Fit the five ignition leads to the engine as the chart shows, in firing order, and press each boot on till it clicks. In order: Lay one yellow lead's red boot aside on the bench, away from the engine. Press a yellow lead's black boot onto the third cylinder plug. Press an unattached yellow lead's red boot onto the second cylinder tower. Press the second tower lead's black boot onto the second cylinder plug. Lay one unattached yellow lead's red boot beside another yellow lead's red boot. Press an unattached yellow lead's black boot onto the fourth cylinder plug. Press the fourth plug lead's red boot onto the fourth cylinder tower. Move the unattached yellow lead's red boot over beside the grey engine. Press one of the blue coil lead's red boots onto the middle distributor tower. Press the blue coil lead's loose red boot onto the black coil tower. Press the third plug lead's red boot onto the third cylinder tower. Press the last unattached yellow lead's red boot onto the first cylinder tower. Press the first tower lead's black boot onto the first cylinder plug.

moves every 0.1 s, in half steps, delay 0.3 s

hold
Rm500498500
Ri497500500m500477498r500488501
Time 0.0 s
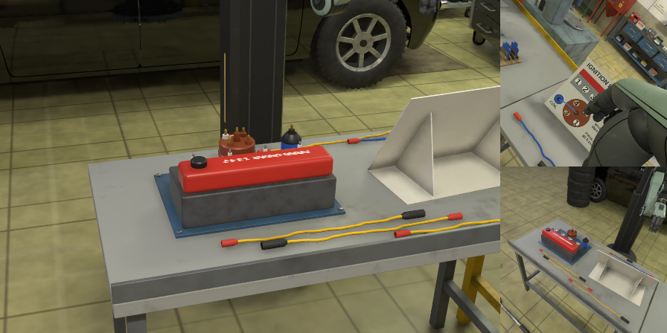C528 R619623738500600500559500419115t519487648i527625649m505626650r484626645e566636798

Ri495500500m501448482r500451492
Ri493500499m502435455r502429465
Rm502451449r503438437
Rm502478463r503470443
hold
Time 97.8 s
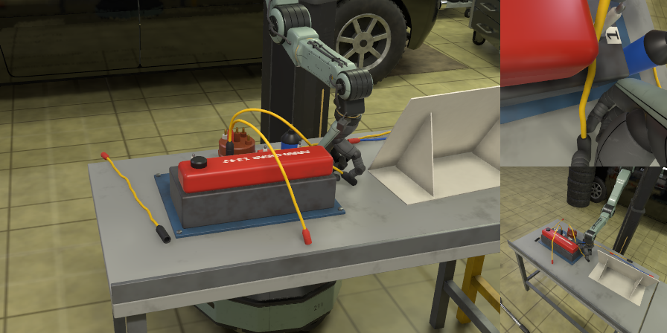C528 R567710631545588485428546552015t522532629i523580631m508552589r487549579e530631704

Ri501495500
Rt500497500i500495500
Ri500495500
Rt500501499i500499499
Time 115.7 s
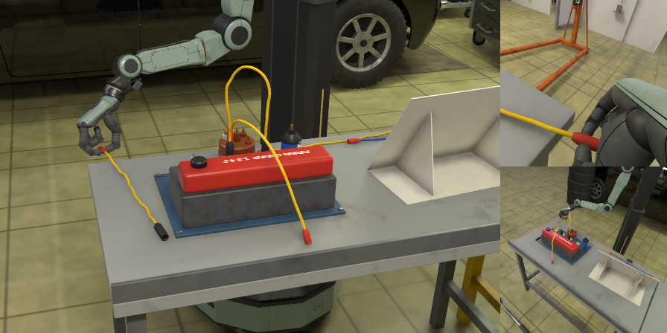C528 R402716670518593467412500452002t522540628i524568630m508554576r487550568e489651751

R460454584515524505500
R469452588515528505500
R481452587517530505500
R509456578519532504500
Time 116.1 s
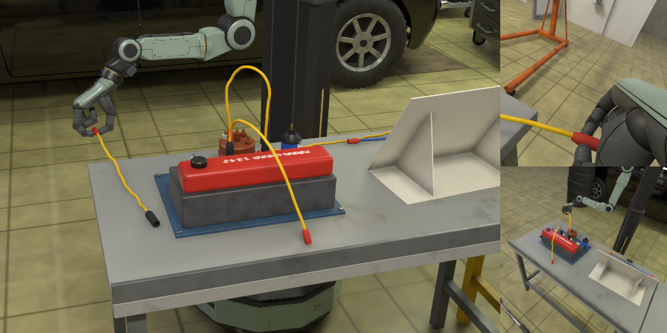C528 R395707685511596473407500464002t522540628i524568630m508554576r487552567e492651754

R540462565519534504500
R569472549519532504500
R590482531517528503500
R598492513515526501500
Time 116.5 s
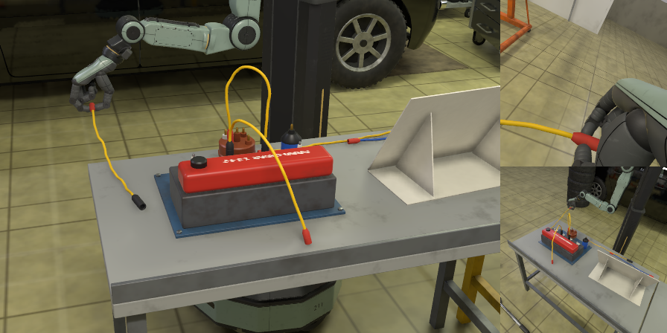C528 R391697704503598483401500486002t522540628i524568630m508554576r487552567e497652757

R600498500512524500500
R594500489510520500500
R586504481510520498500
R583504475508520498500
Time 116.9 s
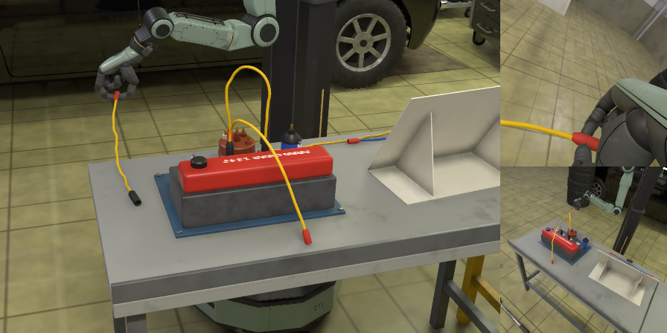C528 R409692712497600494400497509002t522540628i524568630m508554576r487552567e511652765

R582504471504516501500
R583504467502514502500
R585506467498510500500
R589506468494506501500
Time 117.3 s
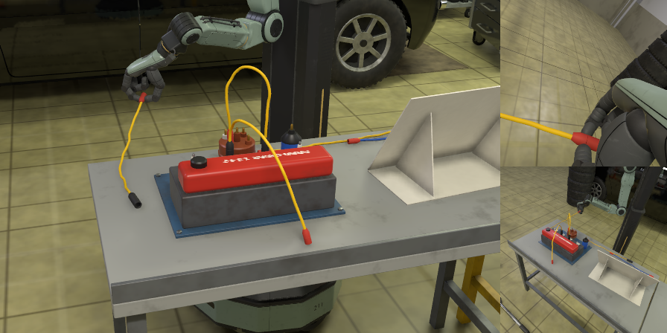C528 R428692709495600502403495525002t522540628i524568630m508554576r487552567e513651772

R590510470490504500500
R591516467486502501500
R593522467486500501500
R596526469485498499500
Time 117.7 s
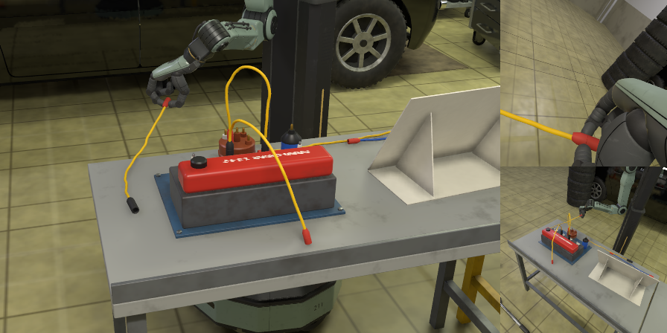C528 R446693702491600501406492533002t522540628i524568630m508554576r487552567e509651776

R596530469483498497500
R596536470483500497500
R596542470485500497500
R593548467487500495500
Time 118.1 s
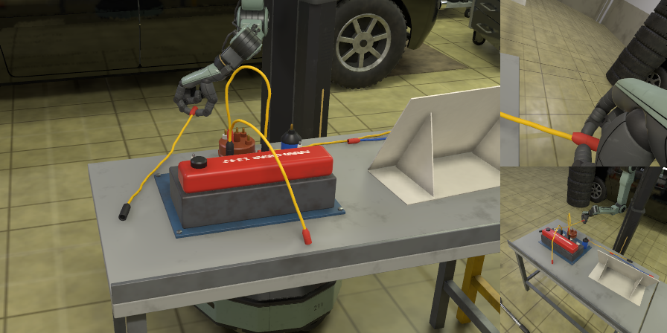C528 R466697694488599490406492535002t522540628i524568630m508554576r487552567e504650779

R587552466489500494500
R571548469491500496500
R556538474493500495500
R539532480
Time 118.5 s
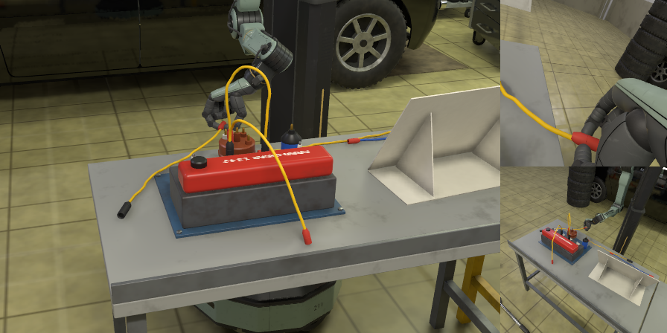C528 R486706687488597478407496536002t522540628i524568630m508554576r487552567e499651774

R524528487
R513516493500498498500
hold
Rt501507498i501493496
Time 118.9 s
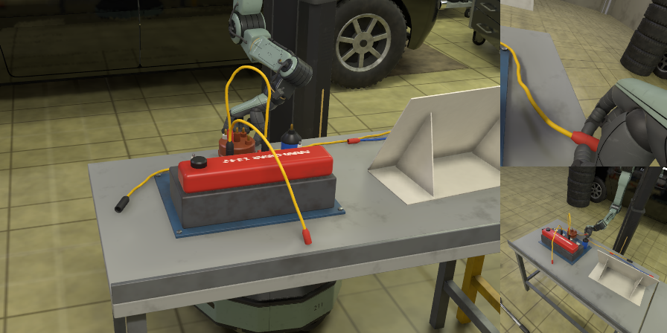C528 R499715681489596473407499537002t522540628i524568630m508554576r487552567e501652766

Rt501503499i501495497m500501499
hold
hold
Ri501496498
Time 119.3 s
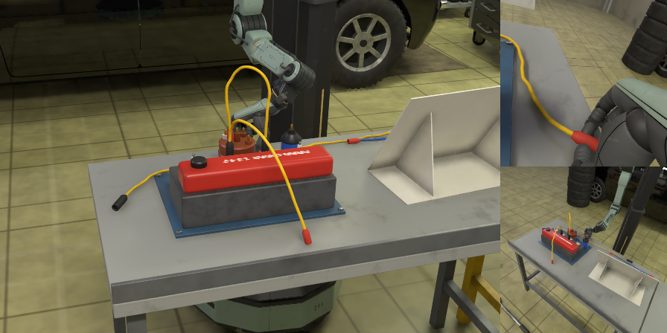C528 R500717680490596473407500536002t523540628i524568630m508554576r487552567e501652765

Rt500505498
hold
hold
hold
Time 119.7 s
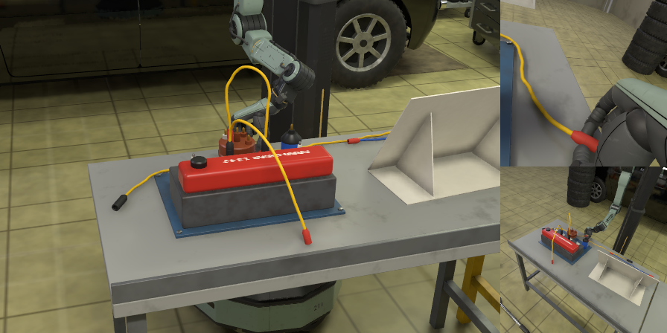C528 R500717680490596473407500536004t523538629i525568630m508555575r487552567e501652765

hold
hold
hold
hold
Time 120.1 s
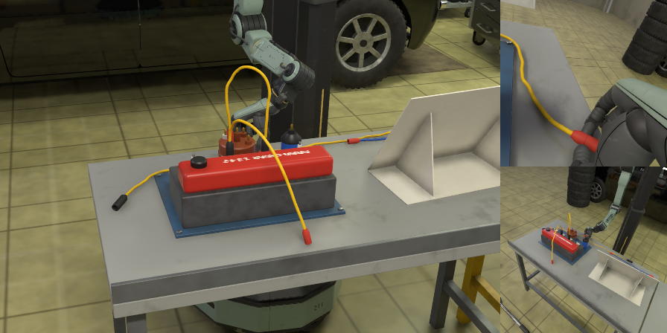C528 R500717680490596473407500536003t523539628i525568630m508555575r487552567e501652765

hold
hold
hold
hold
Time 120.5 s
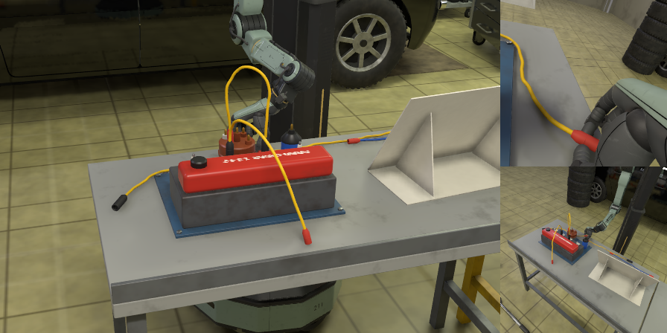C528 R500717680490596473407500536003t523539628i525568630m508555575r487552567e501652765

hold
hold
hold
hold
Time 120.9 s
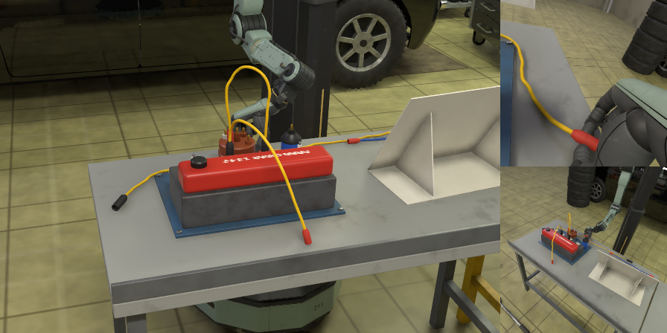C528 R500717680490596473407500536003t523539628i525568630m508555575r487552567e501652765

hold
hold
hold
hold
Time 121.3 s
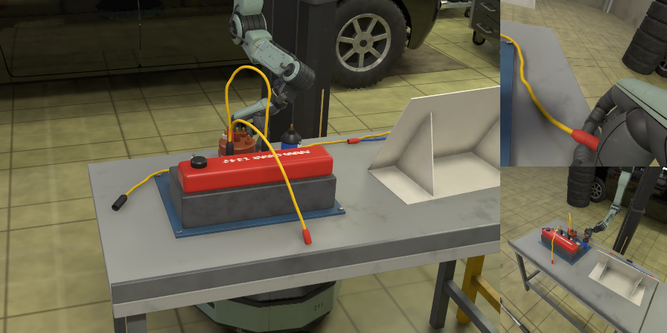C528 R500717680490596473407500536002t523540628i525568630m508555575r487552567e501652765

Rt499504499i500496499
hold
Rt500503500
Rt500503500i500498500
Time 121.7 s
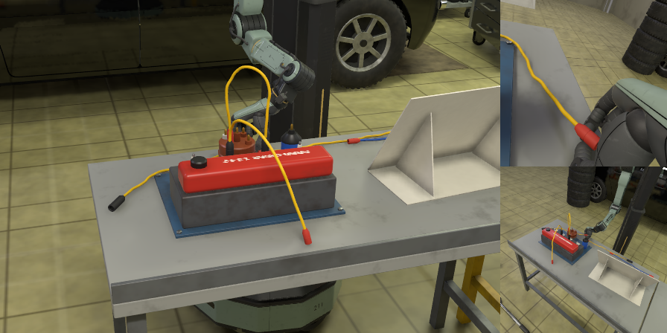C528 R500717680490596473407500536000t523543627i525564628m508555575r487552567e501652765

Ri500498500
Rt499499502i499502503m500498507r500498506
Rt500502502i500500502m500498515r500497512
R497500505t500504501
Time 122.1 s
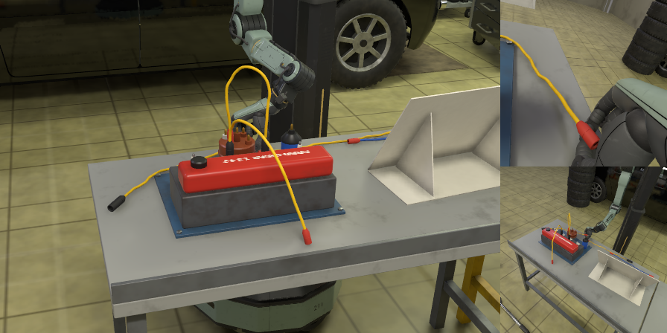C528 R500717680490596473407500536000t523545627i525562628m508555575r487552567e501652765

R494498511t500501500i499503500m500500508
R494498511t500497500i499507500
R497498505t500492500i499509499
Rt500490500i499511500
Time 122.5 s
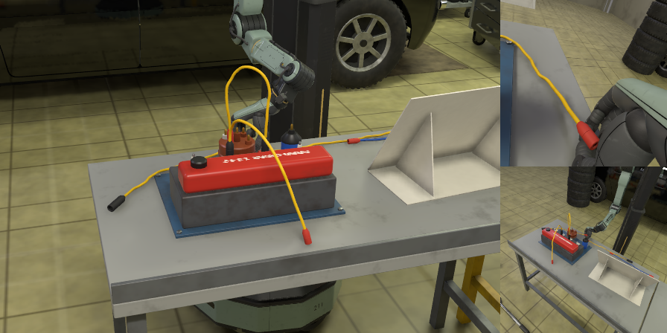C528 R500717680490596473407500536000t522546629i525563631m508552588r487549578e501652766

Rt500489500i498511500
Rt500489500i498511500
Rt500492501
Rt500495500
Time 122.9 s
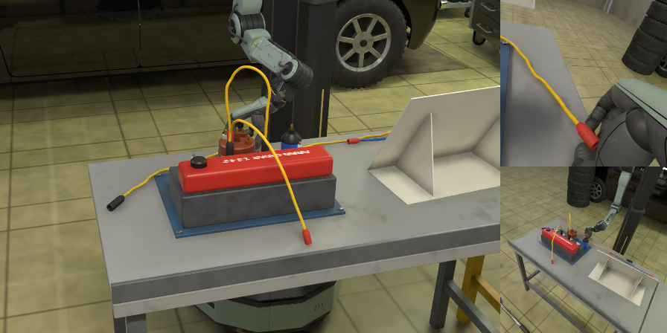C528 R499716682490596473407500536003t522540629i524572630m508552590r487549579e500652767

Ri500501500
R501492504
R504482507t500501500i500499500
R502466508
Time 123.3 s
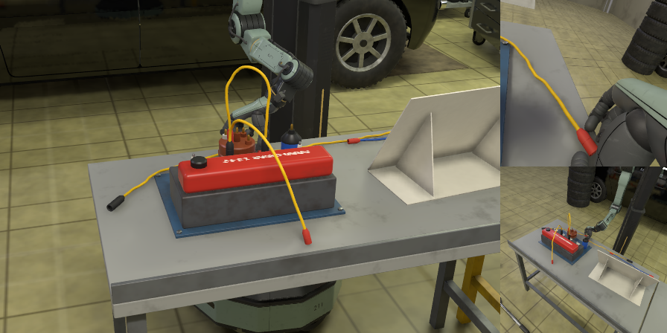C528 R499716682490596473407500536019t522530630i523583630m508552590r487549579e500652767

R498452502
R487440488500490502500
R474430471503474505500
R459436457506460509500
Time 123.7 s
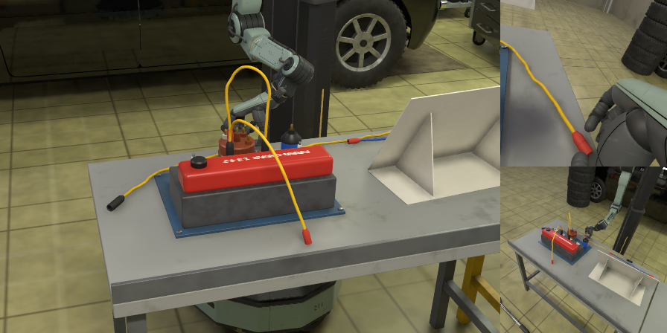C528 R500712683490596473407500536019t522530629i523583630m508552590r487549579e499652769

R447448449509450513500
R442456446509446515500
R446460444509446516500
R447466439510444518500
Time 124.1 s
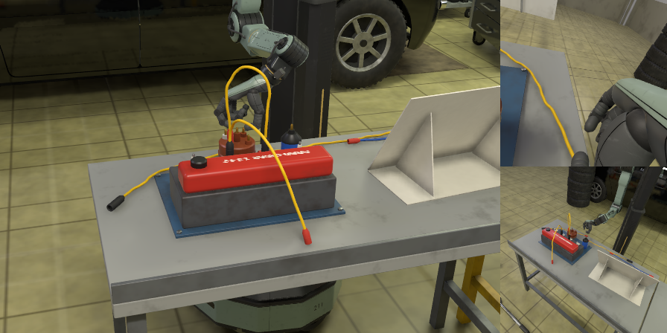C528 R495698677492596474402497519018t522530629i523582630m508552590r487549579e499651771

R447470439510444520500
R447472441510446520500
R452472444508448521500
R457472447506448521500
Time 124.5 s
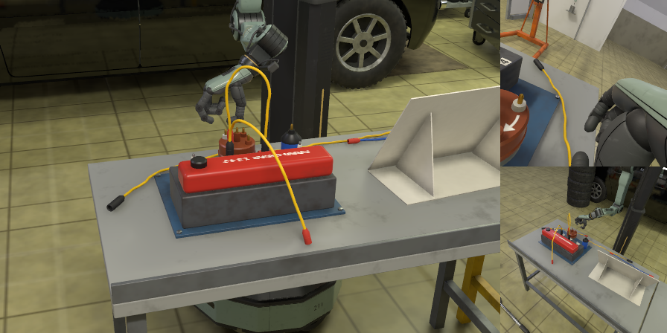C528 R482689665492598479404487476018t522530629i523582630m508552590r487549579e502651772

R459474449507450523500
R460476451506452521500
R460480453504454522500
R460482455504456522500
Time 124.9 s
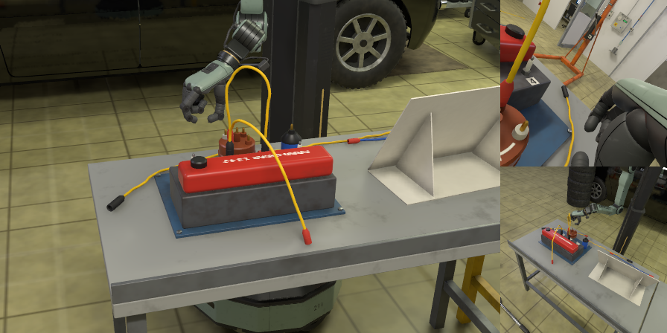C528 R471683653485597483424478439018t522530629i523582630m508552590r487549579e504652769

R461484457504456522500
R463486457502458522500
R465488456500458522500
R465492458501458524500
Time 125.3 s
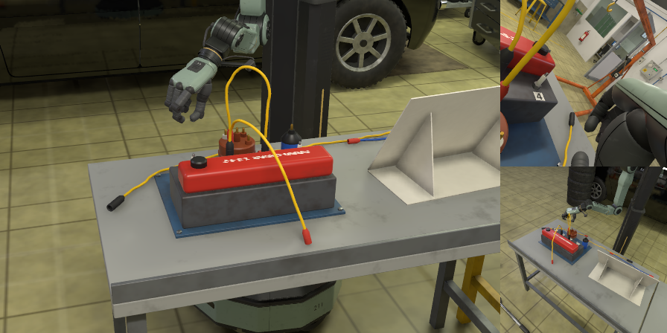C528 R462679643476595482454472416018t522530629i523582630m508552590r487549579e504652763

R465494460501458524500
R466492464500460522500
R464490464500460522500
R467492466501460524500
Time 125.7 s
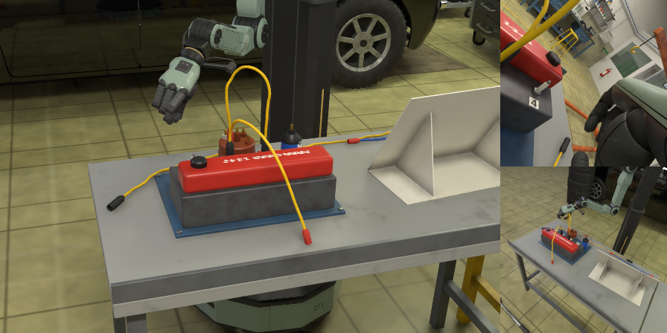C528 R454676633466591475488470405018t522530629i523582630m508552590r487549579e502652755

R467496468499460525500
R469498467498458523500
R467498468496458523500
R467496468497458525500
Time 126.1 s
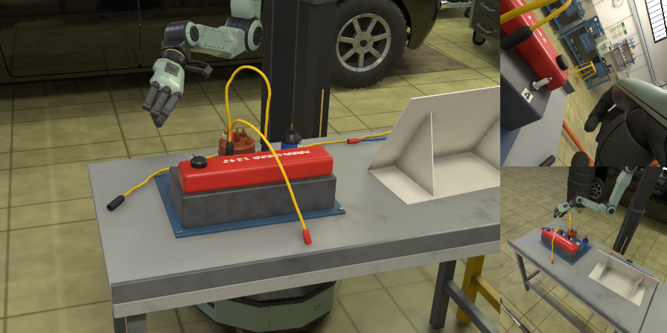C528 R446674625460584465523472407018t522530629i523582630m508552590r487549579e497651747

R465498470495458526500
R464502475495458526500
R465504477495458526500
R464502475493458524500
